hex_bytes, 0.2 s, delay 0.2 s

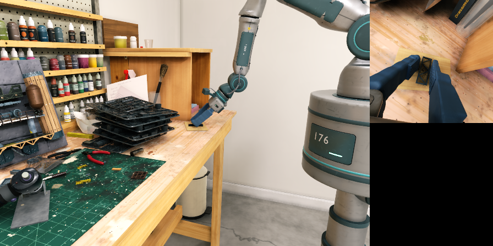R 45 292 1126, -71 70 9, 3 -11 99, 27. Camera 316, 0 26 97, 100 0 0

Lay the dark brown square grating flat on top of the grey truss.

87B79D74B80B8007E3B45
